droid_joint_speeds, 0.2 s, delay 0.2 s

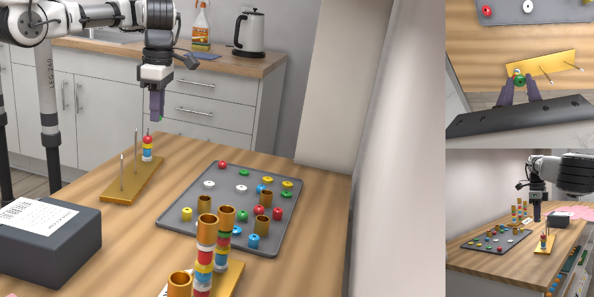R joints -88 93 82 134 83 93 110, 562 122 145, 1 1 -100, 40 -92 0, 25. Torso joints 638. Base. Camera 1141 -587 436, -45 81 -37, 85 52 9

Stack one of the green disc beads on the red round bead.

[-0.10, 0.01, -0.06, 0.07, -0.06, 0.03, 0.02, 0.81, 0.000, 0.000, 0.000, 0.00]
